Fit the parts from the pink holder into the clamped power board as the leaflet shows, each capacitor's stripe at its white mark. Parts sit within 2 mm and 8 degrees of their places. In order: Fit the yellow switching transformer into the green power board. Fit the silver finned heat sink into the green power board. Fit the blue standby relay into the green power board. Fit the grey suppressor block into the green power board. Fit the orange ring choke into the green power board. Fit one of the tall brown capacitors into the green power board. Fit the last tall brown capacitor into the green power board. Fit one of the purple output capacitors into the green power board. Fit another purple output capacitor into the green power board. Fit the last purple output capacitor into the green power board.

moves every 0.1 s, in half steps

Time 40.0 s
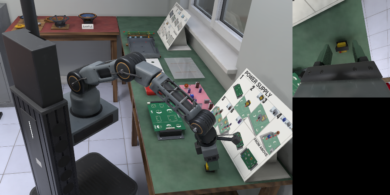C531 R568684429534594497492500400058e489608480

R500522500
R500512500
R500506500
hold
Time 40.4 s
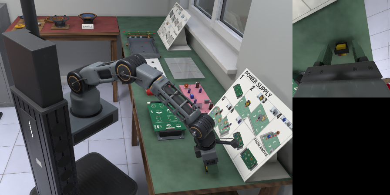C531 R568688429534594497492500400058e490609480

hold
R500498500500500500460
R500498500500500500460
R500500500500500500460
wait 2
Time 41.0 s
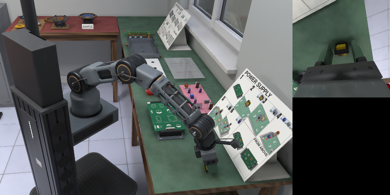C531 R568688429534594497492500400049e490609480

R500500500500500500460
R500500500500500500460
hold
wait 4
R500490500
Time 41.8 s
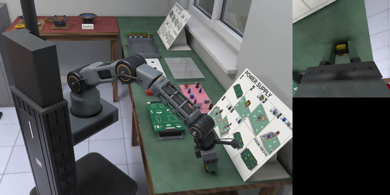C531 R568688429534594497492500400037e490609480

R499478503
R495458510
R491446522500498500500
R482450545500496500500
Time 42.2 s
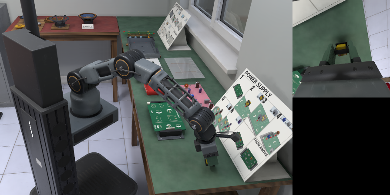C531 R567680431535594497493500400038e487603482

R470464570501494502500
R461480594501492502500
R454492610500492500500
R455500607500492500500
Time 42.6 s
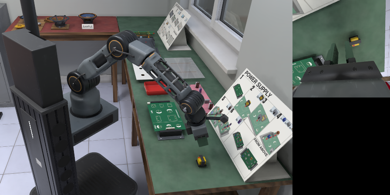C531 R560674450535594498498499400017e480588493

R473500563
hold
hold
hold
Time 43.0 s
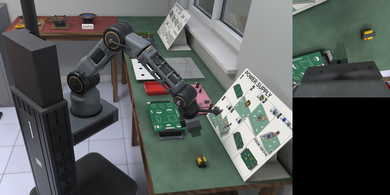C531 R557674458535594499500499400000e477584497

R501500491500500500540
R505500477500498500540
R511500458500496500540
R515500440501494502540
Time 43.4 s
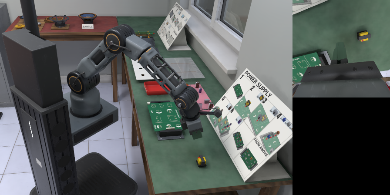C531 R558674453535594500501499400001e478586494

R517502428501492502540
R516506426500492500540
R513516442500494500539
R509524461500496500500
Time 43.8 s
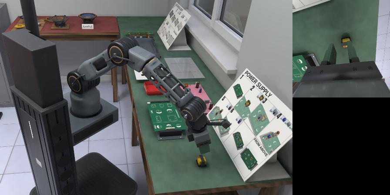C531 R561675439534594502506500400033e483595486

R506524481
R502518493
hold
R500502500
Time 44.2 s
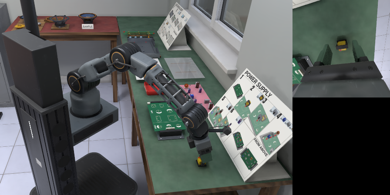C531 R561680436534594503508500400058e484598483

R500500500
hold
R500502500
R501510502
R503520501
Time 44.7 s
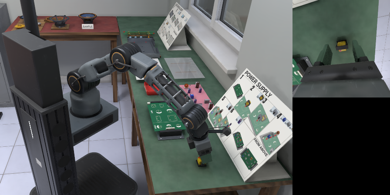C531 R562682436534594503508500400058e484599483

R503526501
R500528500
R500524500
R500516500
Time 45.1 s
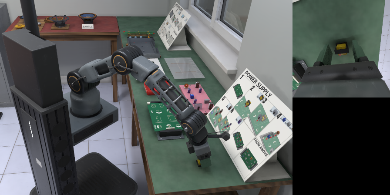C531 R562687436534594503508500400058e486601482

hold
R500502500
R500500500500502500460
R500500500500502500460
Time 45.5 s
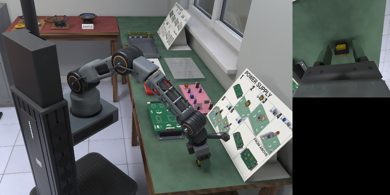C531 R562688436534594502507500400058e486602482

R500500500500500500460
hold
R500500500500500500460
R500498500500500500460
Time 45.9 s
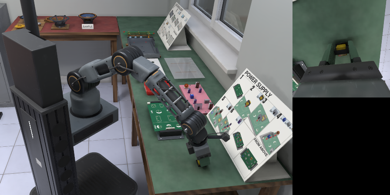C531 R562688436534594502507500400037e486602482

R500498500500500500462
hold
R500500500
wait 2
R500492500
R498480501
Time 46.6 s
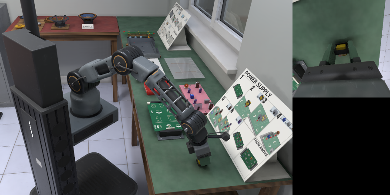C531 R562687436534594502507500400037e486601482

R496464508
R493452517
R487452536500498500500
R480460558
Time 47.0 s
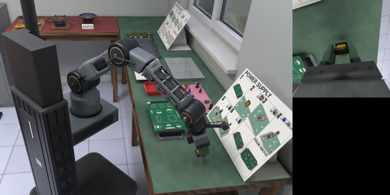C531 R560677442534594502508500400037e483595486

R473474584
R465488599501498502500
R462498609501496502500
R460500610
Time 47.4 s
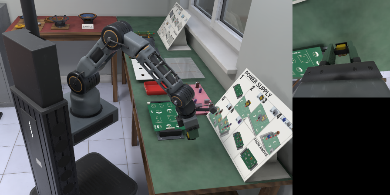C531 R553675464533594503509500400037e475583498

R461500611502498499500
R461500611502496499500
R462502609
R464500606501498502500
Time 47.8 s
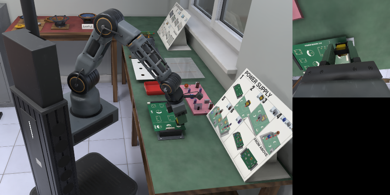C531 R545675488534594503511500401037e467575509

R469500592501498502500
R475502573
R484510546
R492516526500498500500
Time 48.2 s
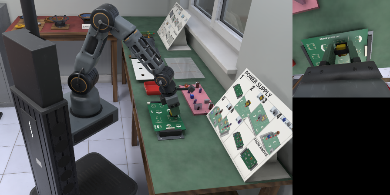C531 R541676502533594504512500401037e462572515

R498512511
hold
hold
hold
R500502500
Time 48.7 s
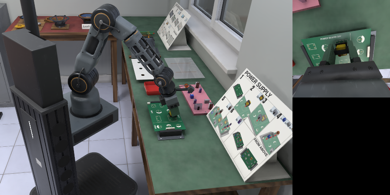C531 R540677503533594504512500401037e463572516

R500508500502502499500
R500510500
R500510500500502500500
R500510500
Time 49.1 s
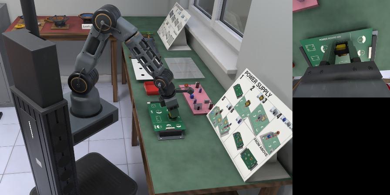C531 R540679503534594504511500401037e464573515

R502510499
R502510499
R500508500
hold
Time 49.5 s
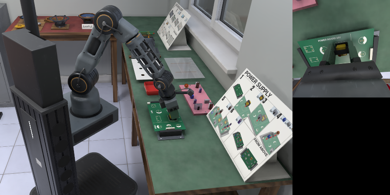C531 R540681503534594504511500401037e465573515

R500502500
hold
hold
R500502500500500500514
R500502500500500500508
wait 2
R500502500
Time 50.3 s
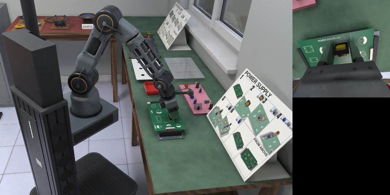C531 R540681503533594504511500401045e465574515

hold
hold
hold
R500488500
R500478500
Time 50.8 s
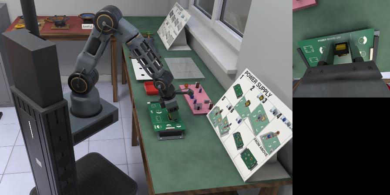C531 R540681503534594504511500401045e465573515

R503466503
R512460509
R530470523501500502500
R552486539
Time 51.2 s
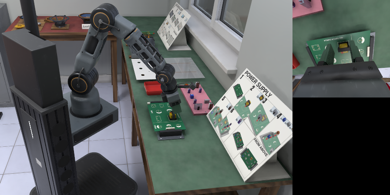C531 R544673505533594504511500401045e463572517

R578496557
R595498570501500502480
R599500575
R595502570
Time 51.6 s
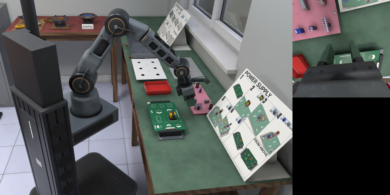C531 R563673519532595504511501401043e476579521

R578506557500500500500
R556512544
R533516527
R514520510
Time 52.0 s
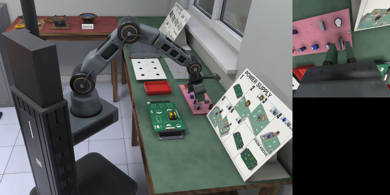C531 R576676528531595504511500401025e486586525

hold
R500504500500500500500
R500500500
hold
R500502500
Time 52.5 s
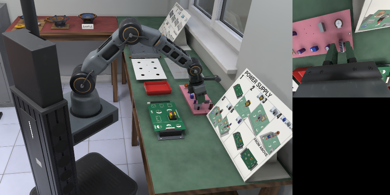C531 R577677528531595504511500401025e487587525

R501508502
R501516502
R501522502
R499526503
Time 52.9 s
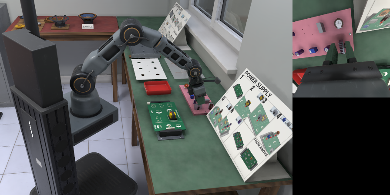C531 R577680529531595504511500401025e488588525

R500522500
R500514500
hold
hold
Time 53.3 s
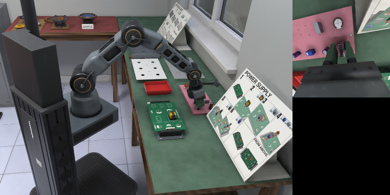C531 R577684529531595504511500401025e490590525

R500500500500500500475
hold
hold
hold
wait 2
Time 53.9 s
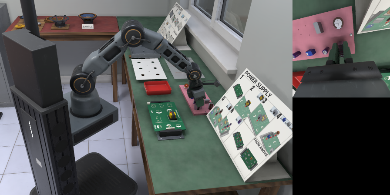C531 R577684529531595504511500401014e490590525

hold
hold
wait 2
R500490500
R497478499
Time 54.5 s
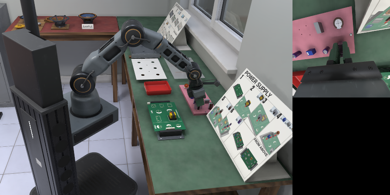C531 R577682529531595504511500401012e489589525

R495456498500502500500
R492440494500508500500
R478432487500520500500
R460436476500534500500
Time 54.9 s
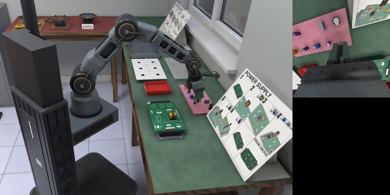C531 R573669527532595500500501400012e483584525

R440454464500550500500
R429474455500560500500
R423488451499566503500
R421496452499568503500
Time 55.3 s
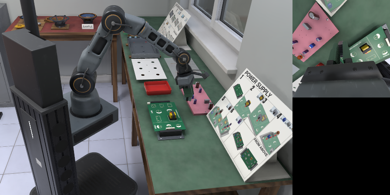C531 R559664519529595488461500408012e470575523

R419502452500570500500
R417502451500570500500
R417502451499570503500
R417502453499570503500
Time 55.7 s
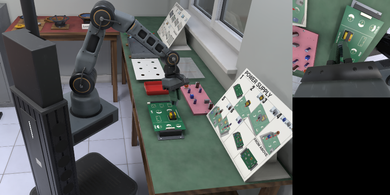C531 R539664508517595474416500445012e460571522

R420506454500566500500
R426514458500560500500
R442530468499550503500
R458546477499536503500
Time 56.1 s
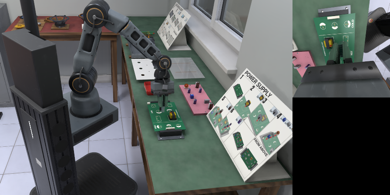C531 R524669500505595468401500483012e454569521

R478548487501520502500
R492536494500508500500
R497520499
hold
